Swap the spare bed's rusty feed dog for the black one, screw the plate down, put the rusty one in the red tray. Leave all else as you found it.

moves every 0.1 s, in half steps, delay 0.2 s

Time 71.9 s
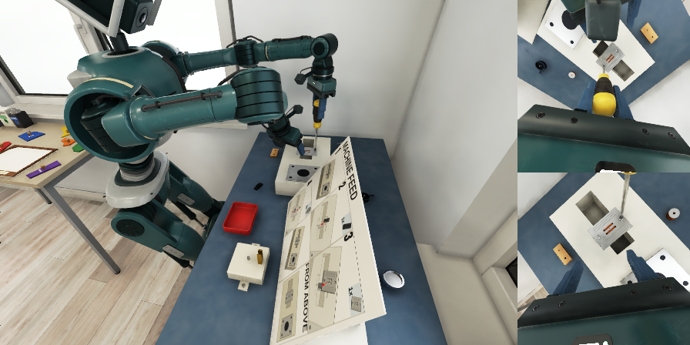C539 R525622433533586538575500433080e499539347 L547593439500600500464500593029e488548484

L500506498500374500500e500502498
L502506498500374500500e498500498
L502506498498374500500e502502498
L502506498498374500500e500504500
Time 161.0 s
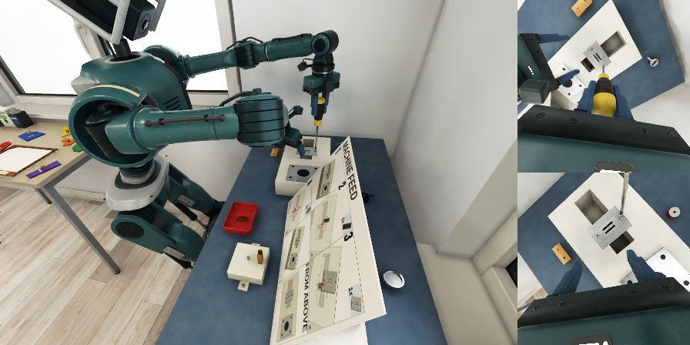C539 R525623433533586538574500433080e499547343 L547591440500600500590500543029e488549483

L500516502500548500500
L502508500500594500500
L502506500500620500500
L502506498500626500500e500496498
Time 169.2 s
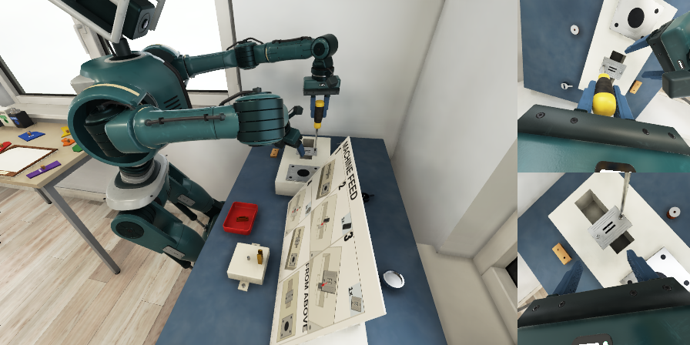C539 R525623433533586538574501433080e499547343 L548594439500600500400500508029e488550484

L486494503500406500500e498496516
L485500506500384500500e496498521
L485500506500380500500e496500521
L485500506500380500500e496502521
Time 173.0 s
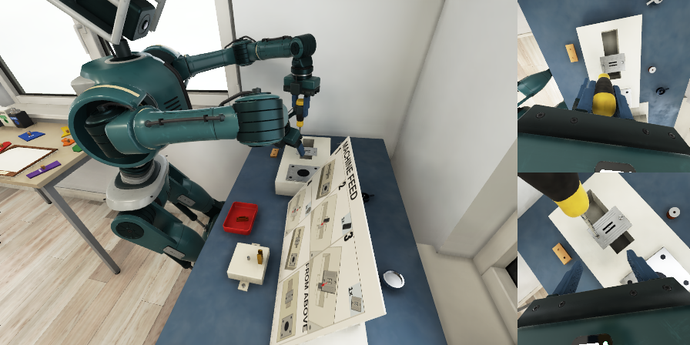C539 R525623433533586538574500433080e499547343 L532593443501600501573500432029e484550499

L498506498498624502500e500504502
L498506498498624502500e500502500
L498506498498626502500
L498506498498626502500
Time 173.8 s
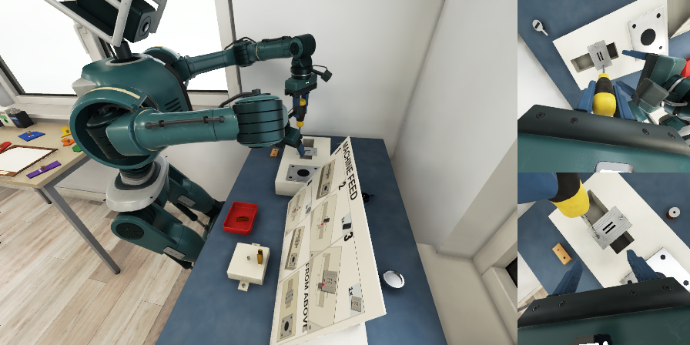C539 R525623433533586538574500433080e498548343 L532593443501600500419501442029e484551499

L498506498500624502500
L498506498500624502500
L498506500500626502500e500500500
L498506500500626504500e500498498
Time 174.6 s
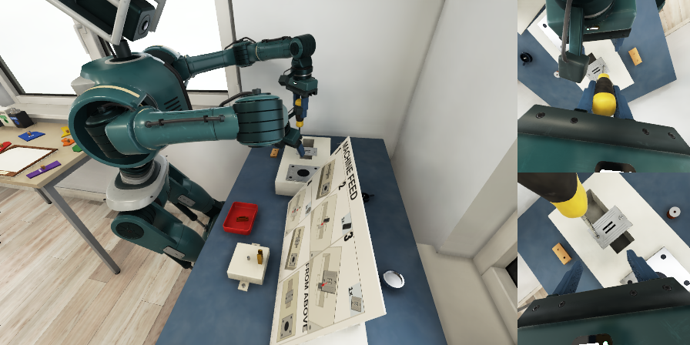C539 R525623433533586538574500433080e499547343 L532593443500600501461500592029e484551499

L498486498500456502500e500486498
L500490498500406502500e500488498
L502496500500382500500e500492498
L500500500500376500500
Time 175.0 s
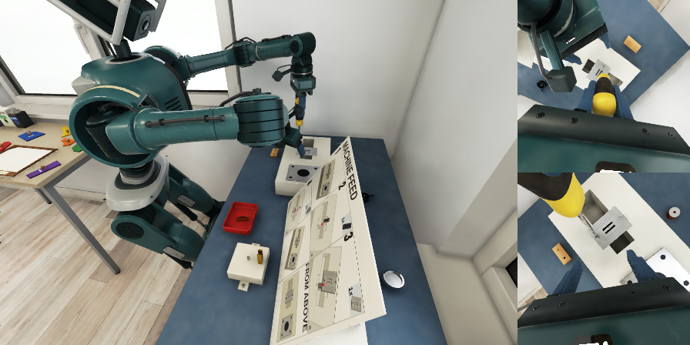C539 R525623433533586538574500433080e499547343 L532592443500600500480500598029e484551499

L500500500500376500500
L500498498500376500500
L500500500500376500500e500494500
L500500500500376500500
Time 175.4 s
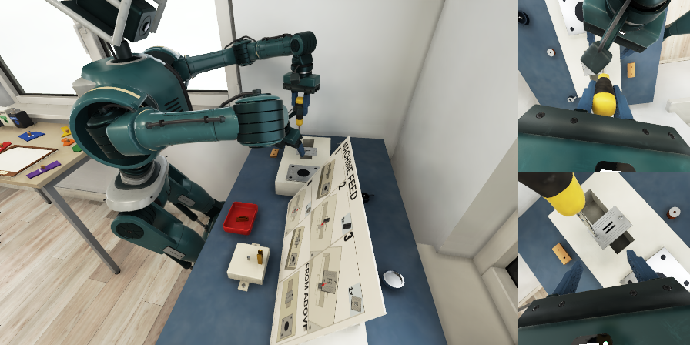C539 R525623433533586538574500433080e498547343 L532591443500600500413500549029e484550499

L500500500500376500500
L500500500500376500500
L500500500500376500500e500496500
L500500500500376500500e500494500
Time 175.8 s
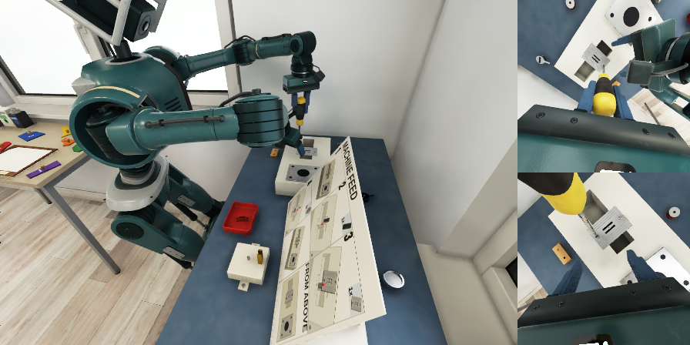C539 R525623433533586538574500433080e499547343 L532591443500600499407500463029e484550499

L502498500500374500500e500496500
L502500500500374500500e500498500
L500500500498376500500e500496500
L500500500498376500500
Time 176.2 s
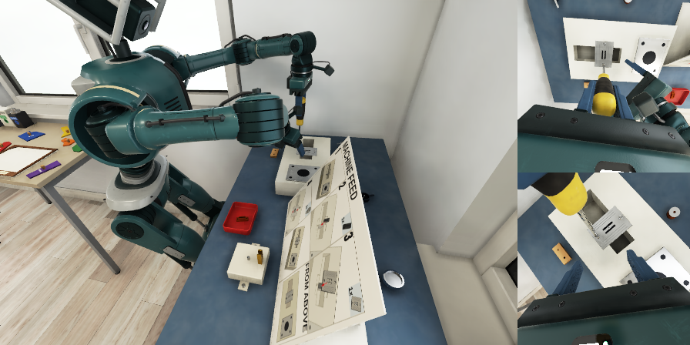C539 R525623433533586538574500433080e499547343 L532591443501600500470500405029e484549499

L500498500500376500500
L500498500500376500500
L500500502500376500500
L500500502500376500500e500494500
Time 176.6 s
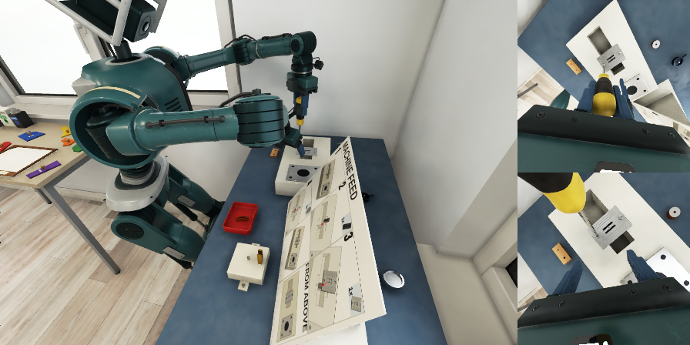C539 R525623433533586538574500433080e498547343 L532591443500600500555500416029e484549499

L500500502500374500500e500490500
L500498500500384500500e500492500
L500500500500424500500
L500500500500470500500
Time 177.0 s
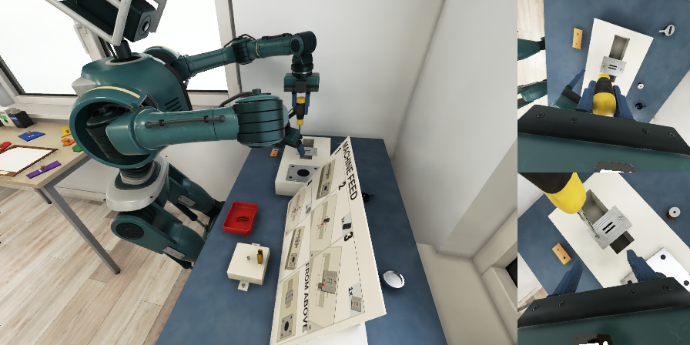C539 R525623433533586538574500433080e499547343 L532591443500600500599500490029e484548499

hold
hold
L500510500500500500500
L500520500500508500500
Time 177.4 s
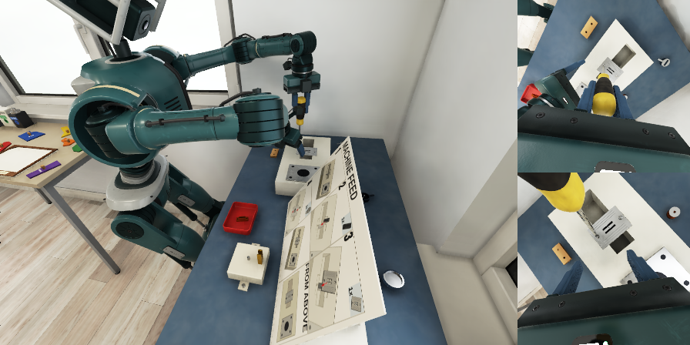C539 R525623433533586538574500433080e499547343 L532591443500600500597500523029e484548499

L500518500500548500500
L500508500500594500500
L500506500500620500500
L500506500500626500500e500502502
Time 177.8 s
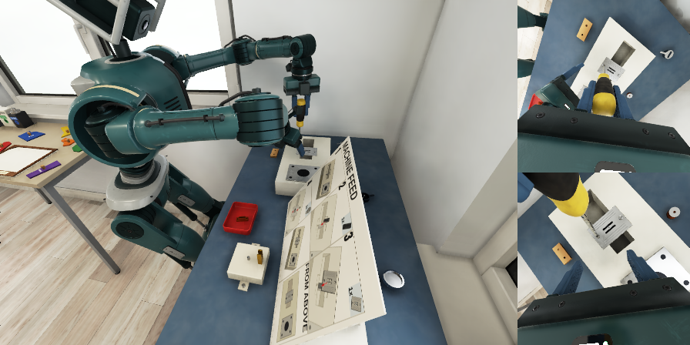C539 R525623433533586538574500433080e499547343 L532593443501600501600499502029e484549499

L500506500500626500500e500496500
L502506500500626500500
L502506500500626502500
L500506498500626502500
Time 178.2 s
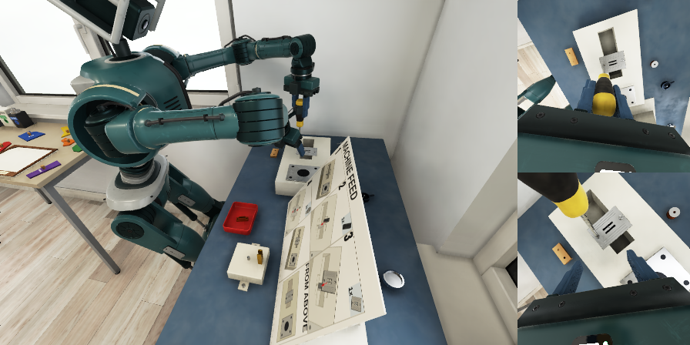C539 R525623433533586538574500433080e499547343 L532593443501600500565500424029e484549499

L500506498498624500500e500502502
L498506498498626500500e500500502
L500506498498626500500e500502502
L498506498500626500500e500506502
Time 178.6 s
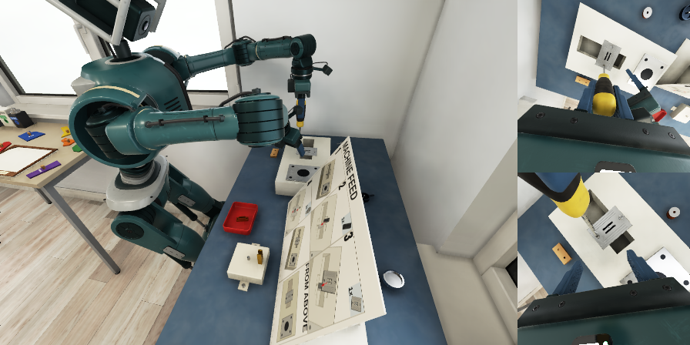C539 R525623433533586538574500433080e499547343 L533593443501600500482500402029e484550499

L500506498498626502500e500504500
L500506500498626502500e500506500
L498506498498626502500e500504500
L498506498500626502500
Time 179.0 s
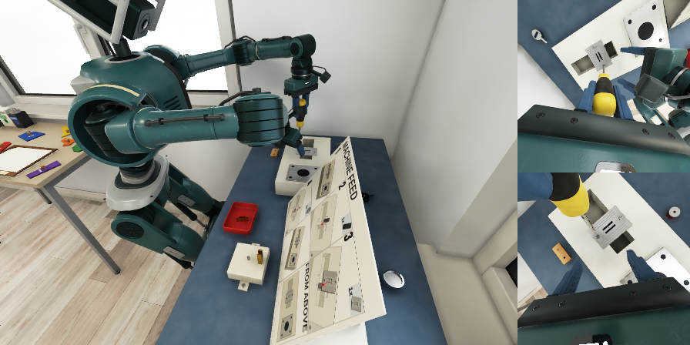C539 R525623433533586538574500433080e499547343 L533593443500600500412500452029e484550499

L498506498500626502500
L498506500498626502500
L498506500498626502500e500502502
L498506500500626502500e500498502
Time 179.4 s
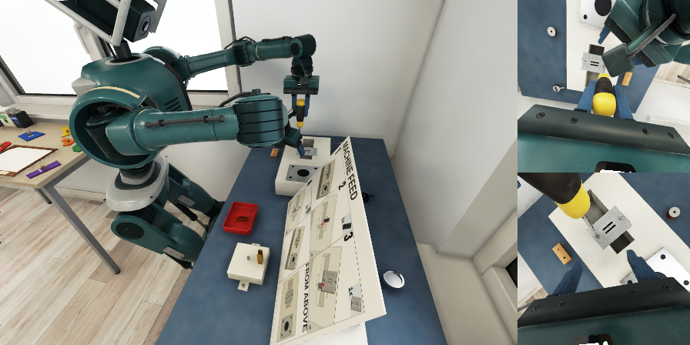C539 R525623433533586538574500433080e498547343 L533593443500600500407500538029e484551499

L498506500500626502500e500500500
L500504502500618502500e500504500
L500496502500576502500
L498488500500522502500
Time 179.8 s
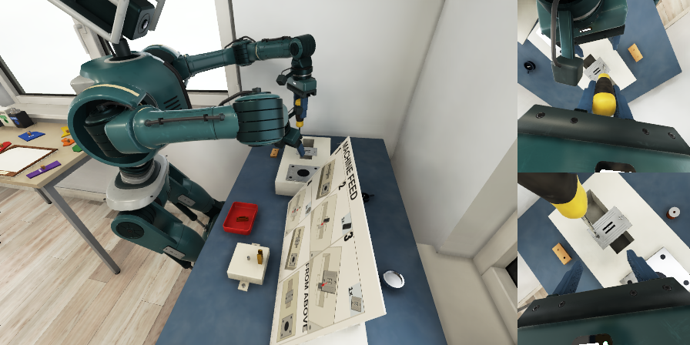C539 R525623433533586538574500433080e499547343 L532593443501600500471500596029e484550499

L498486500500456502500
L498492500500406500500
L500498500500382500500e500496500
L500500500500376500500e500494500
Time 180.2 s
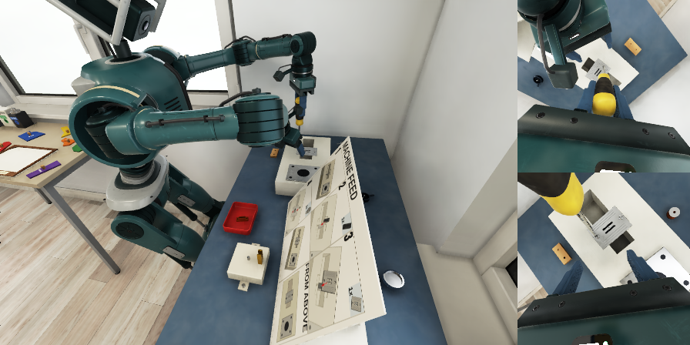C539 R525623433533586538574500433080e499547343 L532591443499600500471500596029e484550499

L500498498500376500500e500496500
L500500498500376500500e500498500
L500500500500376500500e500498500
L500500500500376500500e500500500
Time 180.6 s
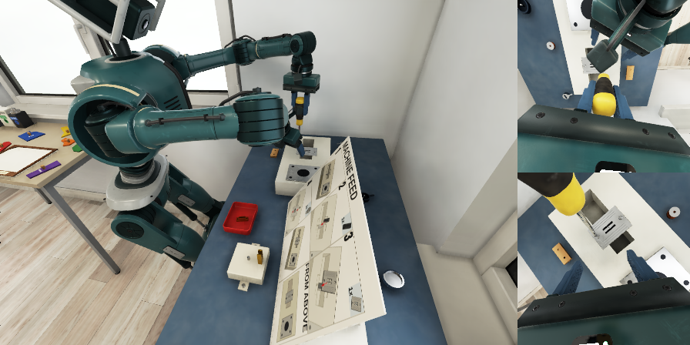C539 R525623433533586538574500433080e499547343 L532591443500600500408500539029e484550499

L500498500500376500500e500498500
L500500498500376500500e500496498
L500500500500376500500e500498500
L502500500498376500500e500498500
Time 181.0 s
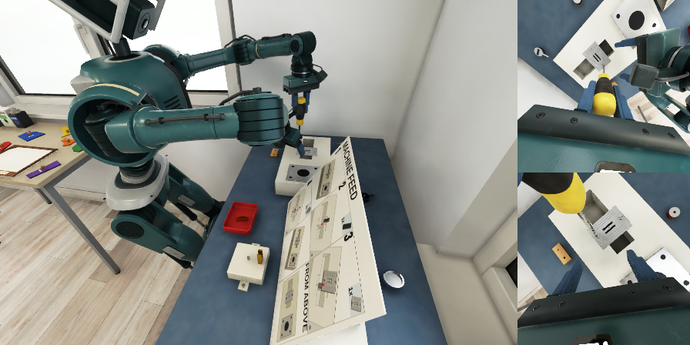C539 R525623433533586538574500433080e499547343 L532591443500600500412500453029e484549499

L502498500498374500500e500496500
L500502500500374500500e500498500
L500498500500376500500e500496500
L500500500500376500500e500496500
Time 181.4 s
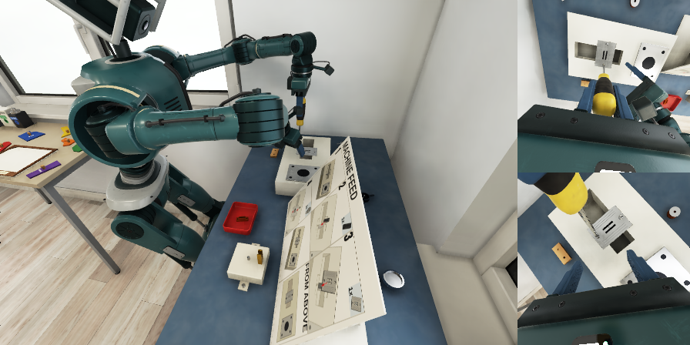C539 R525623433533586538574500433080e499547343 L532592443500600499481499402029e484549499

L502500502500376500500e500498500
L500498500500376500500e500496500
L498500500500376500500e500498500
L500500500500376500500e498496502
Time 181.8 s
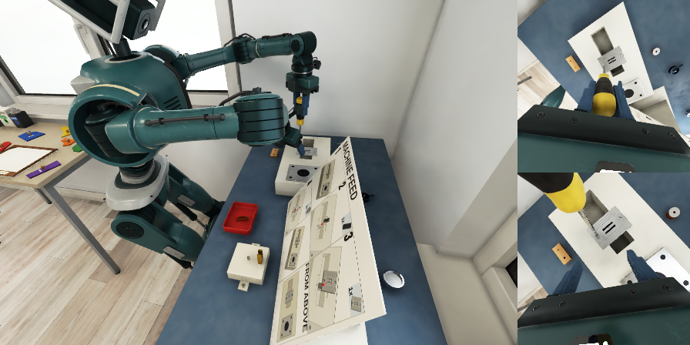C539 R525623433533586538574500433080e499547343 L532592443500600500564500423029e484548499

L500500502500376500500e500496500
L500500502500384500500e500496500
L500500500500424500500
hold
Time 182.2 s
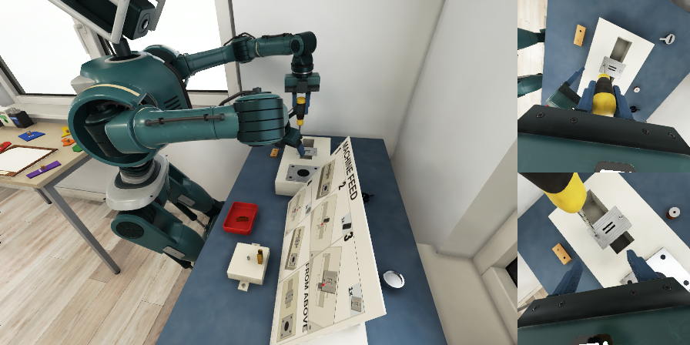C539 R525623433533586538574500433080e499547343 L532592443500600501600500501029e484547499

hold
L500500500500500500500
hold
L500508500
L500516498500508500500
L500514498500548500500
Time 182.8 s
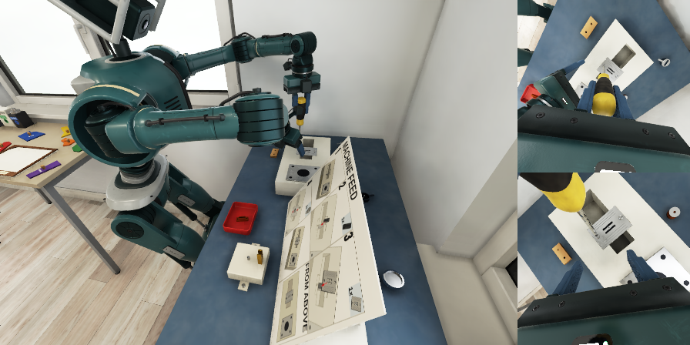C539 R525623433533586538574500433080e499547343 L532592443500600500597500523029e484547499

L500506498500594500500
L500504500500620500500
L500504500500626500500e498500502
L500504500498624500500e498500504
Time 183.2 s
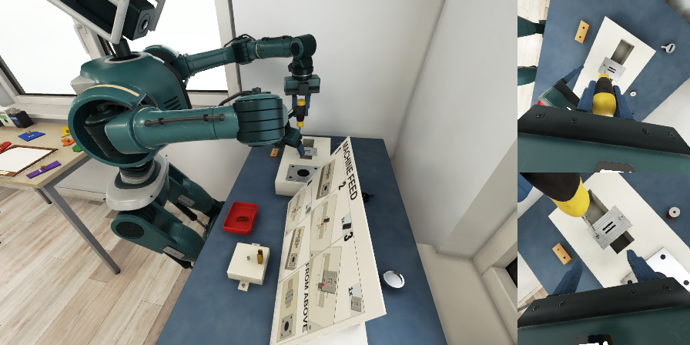C539 R525623433533586538574500433080e499547343 L532593443500600501600500491029e484549499

L500504500498626500500e500502502
L500504498500626500500e500506502
L500504498500626500500e500506500
L500504498500626500500e500504500
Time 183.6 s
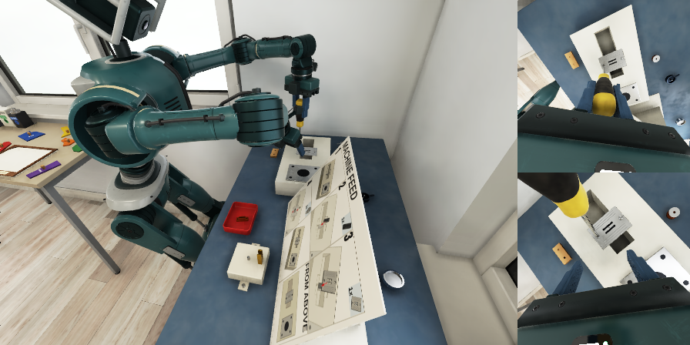C539 R525623433534586538574500433080e499547343 L532593443501600500556500417029e484549499

L500504500498626502500e500504500
L500504500498626502500e500504502
L500504498498626502500e500504500
L500504498498624500500e500504502
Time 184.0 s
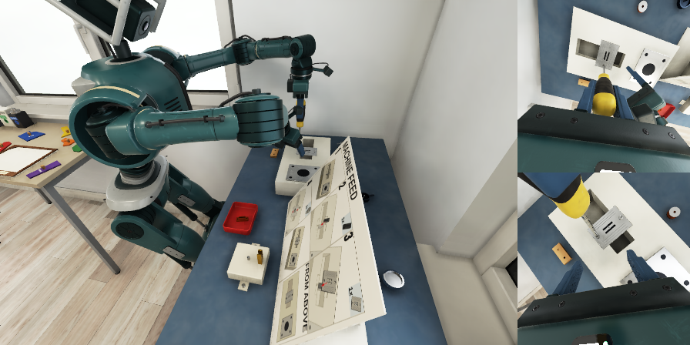C539 R525623433533586538574500433080e499547343 L532593443501600500471501404029e484549499

L500504498500624500500e500506500
L500504498498626502500e500504500
L500504500498626502500e500506500
L500504500498626502500e500502500
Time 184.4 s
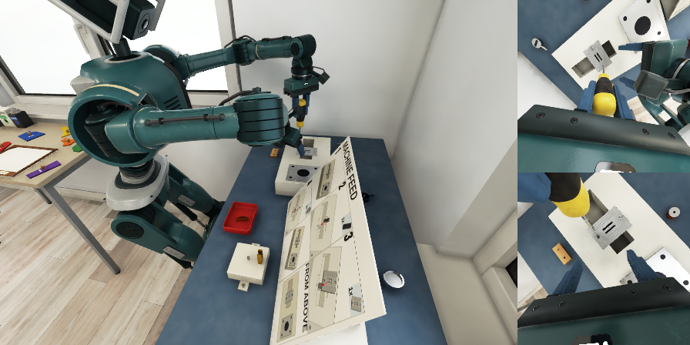C539 R525623433533586538574500433080e499547343 L533593443501600500407501462029e484550499

L498504498500624500500
L498504498500624500500
L500504500500624502500
L500504500498624502500e500502502
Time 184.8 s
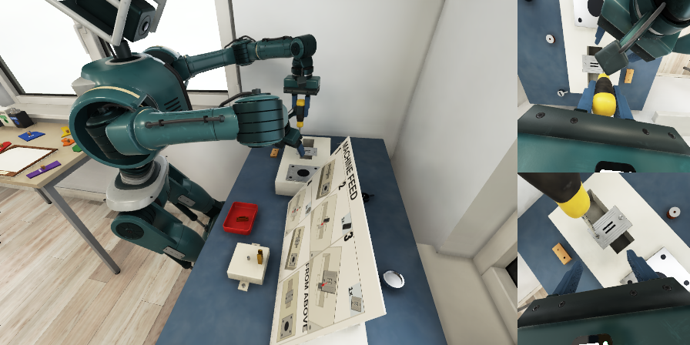C539 R525623433533586538574500433080e498547343 L533593443500600500412500548029e484550499

L500502500500616502500e500498500
L498494500500576500500
L500486500500522502500
L500484500498456502500
